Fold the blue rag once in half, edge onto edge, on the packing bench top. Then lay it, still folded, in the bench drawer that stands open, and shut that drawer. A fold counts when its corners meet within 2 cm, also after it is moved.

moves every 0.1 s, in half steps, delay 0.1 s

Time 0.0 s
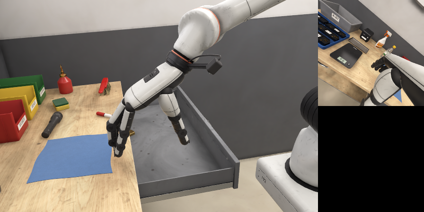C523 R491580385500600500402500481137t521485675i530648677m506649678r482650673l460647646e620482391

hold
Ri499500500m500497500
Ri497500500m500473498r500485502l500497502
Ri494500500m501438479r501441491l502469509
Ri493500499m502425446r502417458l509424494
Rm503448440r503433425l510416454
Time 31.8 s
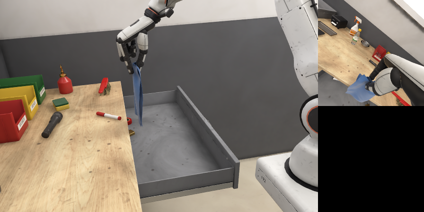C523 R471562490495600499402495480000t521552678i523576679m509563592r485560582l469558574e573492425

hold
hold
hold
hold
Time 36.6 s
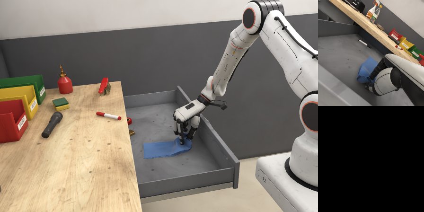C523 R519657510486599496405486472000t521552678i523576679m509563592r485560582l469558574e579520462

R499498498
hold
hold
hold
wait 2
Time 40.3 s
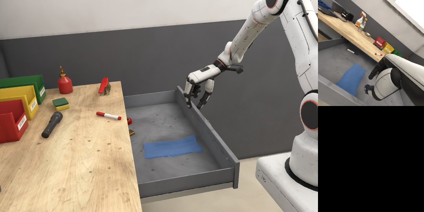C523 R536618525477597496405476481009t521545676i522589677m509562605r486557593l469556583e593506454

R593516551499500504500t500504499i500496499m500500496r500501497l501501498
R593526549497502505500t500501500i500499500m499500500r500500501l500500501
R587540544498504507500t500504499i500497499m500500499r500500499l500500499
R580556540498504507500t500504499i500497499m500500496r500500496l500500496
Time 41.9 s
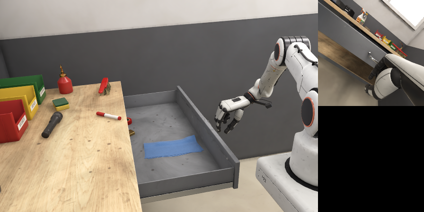C523 R572664545466594494407466485008t521546676i523587678m508561605r486557594l469556585e613552478

Rm499500500
hold
R498498499
Ri501500500
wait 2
R482500495
R464500491
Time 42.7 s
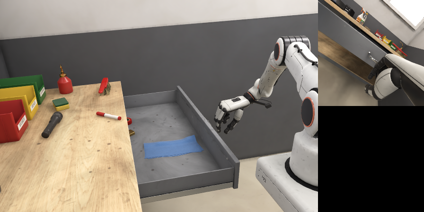C523 R572664545467594494407466485007t521546676i525587678m507562605r486557594l469556585e613552478

R456500490
R457500489
R453500488
R444500486
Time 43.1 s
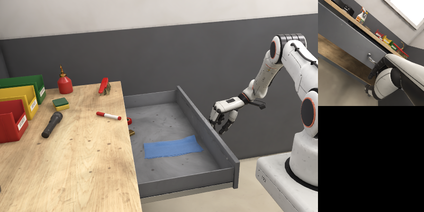C523 R564665544467594494407466485007t521546676i525587678m507561604r486557594l469556585e608549478

R422500482m500502502
R407500480
R403500479m500503503
R405500479m500503503
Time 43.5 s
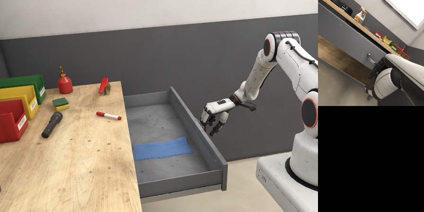C523 R550665541465594494408465485007t521546676i525587678m507560603r486557594l469556585e601547478

R405498479m500503503
R405498479m501503503
R405498479m501503503
R405498479
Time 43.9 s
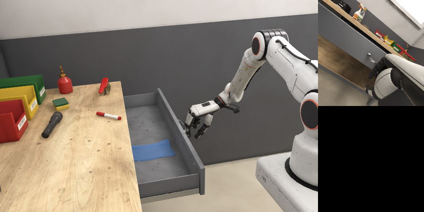C523 R528665536466594494407466485008t521546676i525587678m508562605r486557594l469556585e588544476

R405496481
R405496481m501502502
R405496481
R405496481
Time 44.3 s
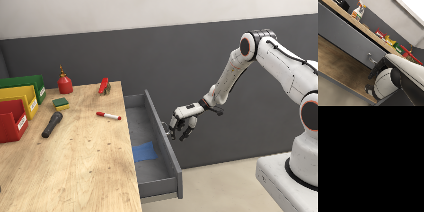C523 R508665532466594494407466485008t521546676i525587678m509562606r486557594l469556585e578545474

R405498481i498500500m501501502
R405498481
R406496483m501501502
R408496482i499500500
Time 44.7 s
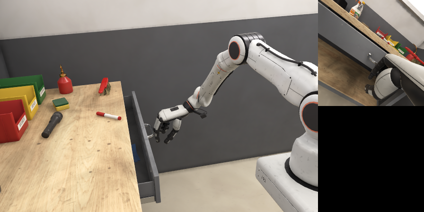C523 R491665529466594493407466485008t521546676i523587678m510562606r486557594l469556585e570546472

R405496481
R410496482i499500500m501501502
R427496485
R447496490m500501501
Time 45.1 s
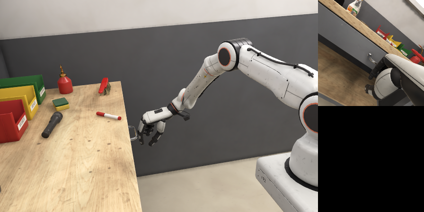C523 R472665525466594493407466485008t521546676i522587678m511562606r486557594l469556585e561550469

R464496491m499501500
R471496494
R473496493m499501500
R475498492m498500499
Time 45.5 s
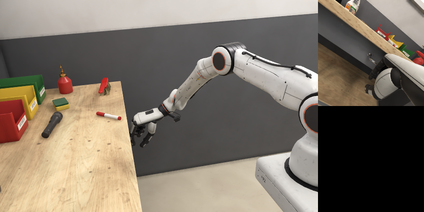C523 R463665523467594494407466485008t521546676i522587678m511563607r486557594l469556585e556553467

R486498494m499500499
R490500494m499501501
Rm499501502
Rm498502503
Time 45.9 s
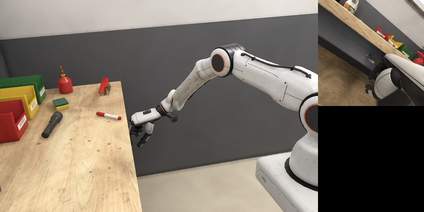C523 R460665523465593494408465486007t521546676i522587678m510561603r486557594l469556585e555554467

R500498494t500497500i499503500
R522490498502496493500m498503504
R549480503504496491500t500497500i499504500
R565474511t501497500i500503500m500500501
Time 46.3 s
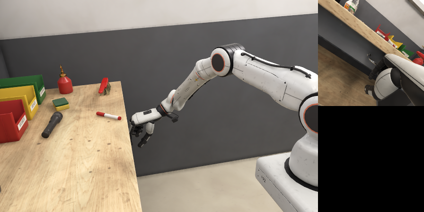C523 R463664523467594494407466485012t521543676i522590678m508563607r486557594l469556585e557550467

R570474512500500494500t500497500i500503500m500499499
R572474513500500492500t500496500i500504500
R570472512500498492500i500504500
R570474512500498492500t500495500i500506500
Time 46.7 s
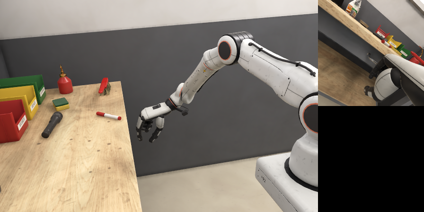C523 R478658526471596495406471485018t521539676i522593678m508562607r486557594l469556585e564541468

R563478511500500494500m499500499
R541486507501500496500i500503500
hold
hold
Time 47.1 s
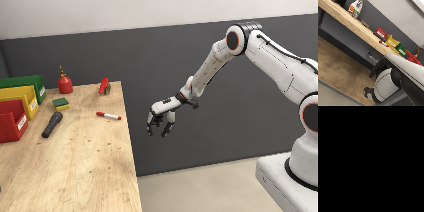C523 R488655528474596496405473485024t521535676i523597678m507562606r486557594l469556585e568536468

R501498498i500501500m499500500
hold
hold
Ri501500500
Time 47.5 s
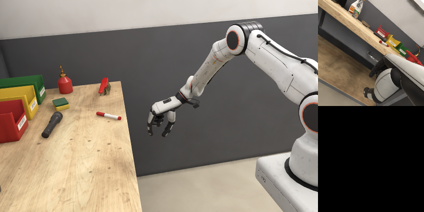C523 R489655528474597496405474484024t521535676i523598678m507562606r486557594l469556585e568536468

hold
hold
Ri501500500
hold
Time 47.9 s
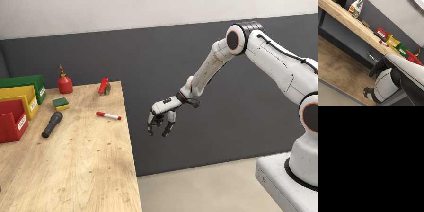C523 R489655528474597496405474484024t521535676i525598678m507562606r486557594l469556585e568536468

hold
hold
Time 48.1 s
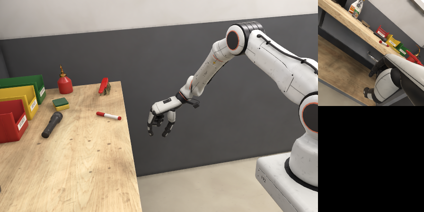C523 R489655528474597496405474484024t521535676i526598678m507562606r486557594l469556585e568536468

Ri499500500
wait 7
Rm501500500
hold
hold
Ri499500500
hold
hold
Ri499500500
hold
Ri498500500m501500500
hold
Ri498500500
done
